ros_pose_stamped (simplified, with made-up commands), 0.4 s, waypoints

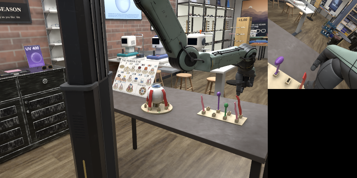R 572 418 963, -5 3 -100, 50 87 0, 21, tips 19 28 149, 20 84 151, 8 52 89, -13 48 79. Base. Camera 225 -720 1314, -21 93 -29, 98 21 -4
pose: {position: {x: 0.5723, y: 0.4178, z: 0.9625}, orientation: {x: -0.258, y: -0.966, z: -0.007, w: 0.029}}
gripper: {position: 0.0211}
thumb: {thumb_x: 0.0195, thumb_y: 0.0280, thumb_z: 0.1486}
index: {index_x: 0.0196, index_y: 0.0841, index_z: 0.1505}
middle: {middle_x: 0.0081, middle_y: 0.0523, middle_z: 0.0894}
ring: {ring_x: -0.0134, ring_y: 0.0483, ring_z: 0.0794}
base: {forward: 0.0000, left: 0.0000, turn_left: 0.000}

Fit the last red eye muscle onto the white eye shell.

pose: {position: {x: 0.5730, y: 0.4189, z: 0.9202}, orientation: {x: -0.259, y: -0.966, z: -0.008, w: 0.025}}
gripper: {position: 0.0199}
thumb: {thumb_x: 0.0196, thumb_y: 0.0281, thumb_z: 0.1487}
index: {index_x: 0.0193, index_y: 0.0837, index_z: 0.1504}
middle: {middle_x: 0.0080, middle_y: 0.0525, middle_z: 0.0895}
ring: {ring_x: -0.0135, ring_y: 0.0489, ring_z: 0.0786}
base: {forward: 0.0001, left: 0.0000, turn_left: 0.000}
